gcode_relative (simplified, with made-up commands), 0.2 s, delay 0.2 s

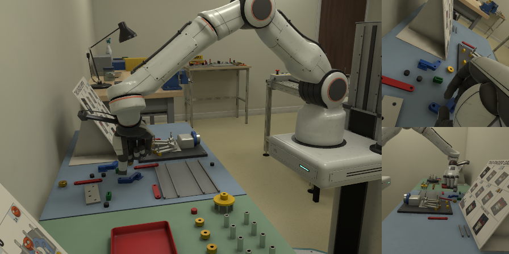R 690 -90 856, 9 -3 -100, -27 -96 0, 6, tips 24 47 154, 25 87 156, 9 61 105, -14 57 94, -30 56 85. Base. Camera 765 870 1264, -28 -92 -28, -96 30 -2

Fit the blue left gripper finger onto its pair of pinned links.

G91 G1 X-0.3 Y0.0 Z-2.8 A0.0 B0.0 C0.0 S8.8
M100 (thumb) 0.1 -2.4 -0.4
M100 (index) -0.4 2.7 0.1
